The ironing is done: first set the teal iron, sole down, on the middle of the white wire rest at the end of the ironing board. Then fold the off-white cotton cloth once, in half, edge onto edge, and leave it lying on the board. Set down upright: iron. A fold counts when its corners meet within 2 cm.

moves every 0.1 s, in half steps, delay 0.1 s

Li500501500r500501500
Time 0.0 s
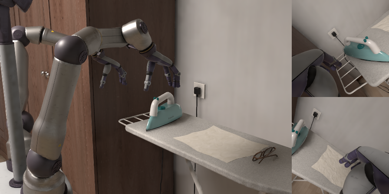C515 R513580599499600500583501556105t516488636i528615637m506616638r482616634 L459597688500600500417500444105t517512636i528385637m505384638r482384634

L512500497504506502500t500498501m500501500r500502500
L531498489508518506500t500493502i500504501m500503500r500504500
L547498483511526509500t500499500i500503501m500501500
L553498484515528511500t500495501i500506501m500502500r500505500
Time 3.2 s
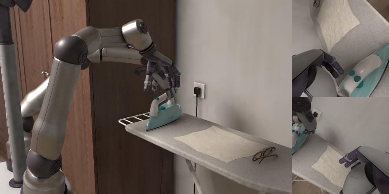C515 R513580599499600500583501556105t516488636i528615637m506616638r482616634 L518613686496577563420460544052t517482637i526414638m506413638r485415634

L500534526503500503500t500496500r500502500
L498522519t500489498i499507499m500505499
Lt500499500i500501500m500501500
Lt500494500i500504500m500503500
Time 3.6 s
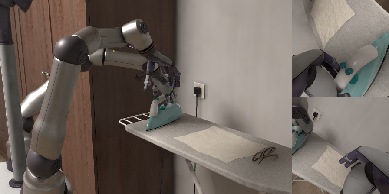C515 R513580599499600500583501556105t516488636i528615637m506616638r482616634 L518618690495577564420458544039t517474636i525420637m506417637r485416634

Lt500504501i500499501m500499501r500501500
Lt500498500i500504500m500504500r500505500
Lt500497500i500505500m500505500
Lm500505500r500505500
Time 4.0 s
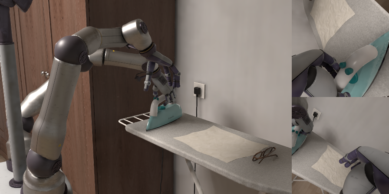C515 R513580599499600500583501556105t516488636i528615637m505616638r482616634 L518618690495577564420458544036t517474636i525423638m505420638r486420634

Li500505500m500505500r500505500
L500500500499500502500t500497500i500505500m500505500r500505500
Li500505500m500505500r500505500
Lt500497500i500505500m500505500r500505500
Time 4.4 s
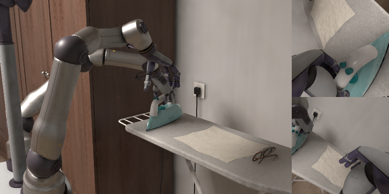C515 R513580599499600500583501556105t516488636i528615637m505616638r482616634 L518618690494577564421457544025t517470637i524429638m505427638r486426634

Lt500497500i500505500m500505500r500505500
Lt500497500i500505500m500502500r500501500
Lt500496500i500505500m500499500r500499500
Lt499500500i500501500m500501500r500501499
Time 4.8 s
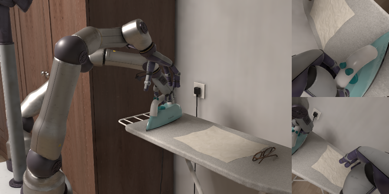C515 R513580599499600500583501556105t516488636i528615637m506616638r482616634 L518618690494577564421457544020t517468637i524434638m505429638r486428634

Lt500491497i500505498m500505498r500503499
Lt501481494i499511496m500508497r500504499
Lt502474491i499515494m500510496r500504499
Lr500505499
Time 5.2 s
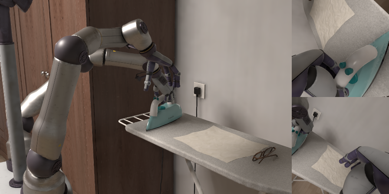C515 R513580599499600500583501556105t516488636i528615637m506616638r482616634 L518618690494577564421457544016t517465636i524436637m506430638r486429634

L500498500
hold
hold
hold
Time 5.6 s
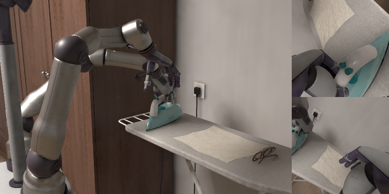C515 R513580599499600500583501556105t516488636i528615637m505616638r482616634 L518618690494577564421457544015t517465636i524436637m506430638r486429634

hold
hold
L500496500
hold
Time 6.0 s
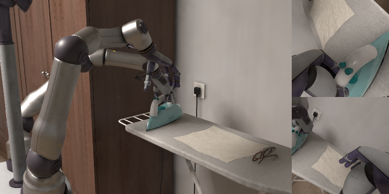C515 R513580599499600500583501556105t516488636i528615637m505616638r482616634 L518618690494577564421457544015t517465636i524436637m505430638r486429634

hold
L498476504
L496456509501500498500
L492442518501504498500
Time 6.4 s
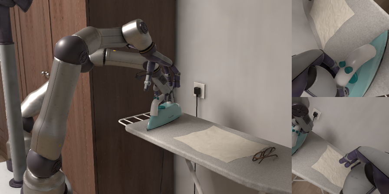C515 R513580599499600500583501556105t516488636i528615637m505616638r482616634 L518615691494577564421457544015t519464636i524434638m506430638r487430634

L486440527499508497500
L476456546499514497500t498477491i499516494m500510496r500505499
L465474565501520498500
L457490579500524500500
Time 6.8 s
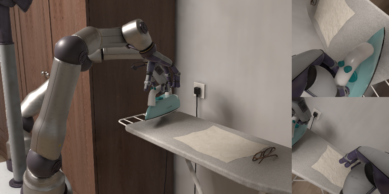C515 R513580599499600500583501556105t516488636i528615637m505616638r482616634 L513607701502577564426458552015t519464636i524434638m505430638r487430634

L454492585500526500500
L454494585500526500500
L459496580500526500500
L464498567500522500500
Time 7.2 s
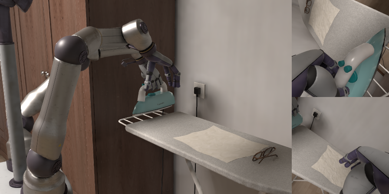C515 R513580599499600500583501556105t516488636i528615637m506616638r482616634 L505607717513577563436458564015t519464636i524434638m505430638r487430634

L471506551500518500500t497478491r500506498
L484516528500510500500
L495522507
L499514497
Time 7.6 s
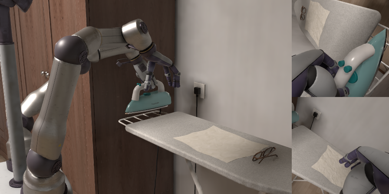C515 R513580599499600500583501556105t516488636i528615637m506616638r482616634 L501612727520577561444458571015t518465636i524435637m506430638r487430634

hold
hold
hold
L499494497
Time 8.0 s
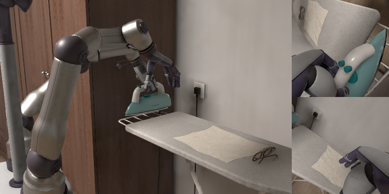C515 R513580599499600500583501556105t516488636i528615637m506616638r482616634 L501612727520577561443458571015t519465636i524435637m506430638r487430634

hold
hold
Lt496477492
hold
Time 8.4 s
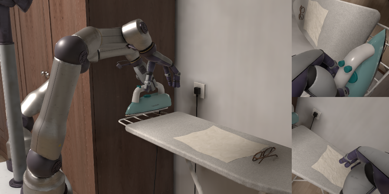C515 R513580599499600499583501556105t516488636i528615637m505616638r482616634 L501612727520577561443458571015t518465636i524435637m505430638r487430634

hold
hold
hold
hold
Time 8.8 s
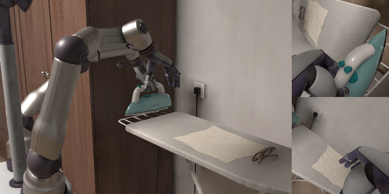C515 R513580599499600499583501556105t516488636i528615637m506616638r482616634 L501612727520577561443458571015t518465636i524435637m506430638r487430634

hold
hold
hold
hold
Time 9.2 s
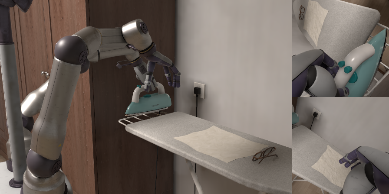C515 R513580599499600500583501556105t516488636i528615637m506616638r482616634 L501612727520577561443458571015t518465636i524435637m505430638r487430634

hold
hold
hold
Lt495477491i499515495
